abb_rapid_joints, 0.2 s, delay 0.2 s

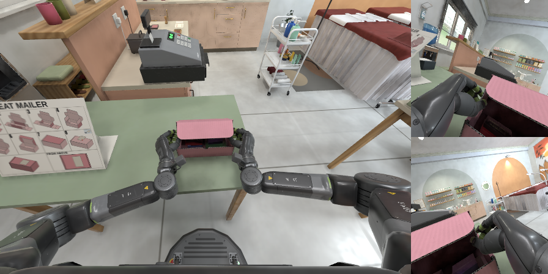R joints 49 42 -94 111 -44 -75 163, 504 -108 111, 77 52 -37, 64 -65 41, 7, tips 23 37 124, 21 65 129, 4 54 124, -12 48 121, -27 51 109. L joints 28 36 -69 112 -51 -76 148, 491 118 112, 84 -39 -37, -52 -74 -41, 1, tips 19 -40 124, 21 -61 127, 3 -51 126, -13 -48 122, -27 -50 109. Torso joints 319. Base. Head 0 49. Camera 79 0 606, 63 0 -77, 0 -100 0
T_ROB_R: MoveAbsJ [49.1,41.7,-93.5,111.1,-43.5,-75.0,162.5], vmax, fine, tool0;
T_ROB_R: g_MoveTo 7.3;
T_ROB_R: Set_thumb [23.1,37.0,124.4];
T_ROB_R: Set_index [20.7,65.1,128.7];
T_ROB_R: Set_middle [3.9,53.5,124.1];
T_ROB_R: Set_ring [-12.1,47.8,121.0];
T_ROB_R: Set_little [-27.2,51.2,108.8];
T_ROB_L: MoveAbsJ [27.6,35.7,-69.5,112.4,-51.1,-75.6,147.7], vmax, fine, tool0;
T_ROB_L: g_MoveTo 1.2;
T_ROB_L: Set_thumb [19.2,-40.2,123.8];
T_ROB_L: Set_index [20.5,-61.3,126.7];
T_ROB_L: Set_middle [3.2,-51.4,125.9];
T_ROB_L: Set_ring [-12.9,-47.6,121.6];
T_ROB_L: Set_little [-27.4,-49.5,109.0];
Set_torso [319.4];
Set_base [0.0,0.0,0.0];
Set_head [0.1,49.3];

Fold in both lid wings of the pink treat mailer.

T_ROB_R: MoveAbsJ [49.3,41.5,-93.6,110.7,-43.2,-74.5,162.2], vmax, fine, tool0;
T_ROB_R: g_MoveTo 34.3;
T_ROB_R: Set_thumb [15.3,23.0,123.9];
T_ROB_R: Set_index [21.1,74.9,122.4];
T_ROB_R: Set_middle [3.9,67.6,125.2];
T_ROB_R: Set_ring [-12.2,64.5,121.5];
T_ROB_R: Set_little [-27.4,67.6,109.8];
T_ROB_L: MoveAbsJ [27.9,35.9,-69.7,112.4,-50.6,-74.7,147.4], vmax, fine, tool0;
T_ROB_L: g_MoveTo 0.0;
T_ROB_L: Set_thumb [15.8,-53.1,118.7];
T_ROB_L: Set_index [20.3,-46.9,122.1];
T_ROB_L: Set_middle [4.7,-46.1,123.4];
T_ROB_L: Set_ring [-12.9,-48.5,121.6];
T_ROB_L: Set_little [-27.4,-50.0,109.1];
Set_base [0.1,0.1,0.0];
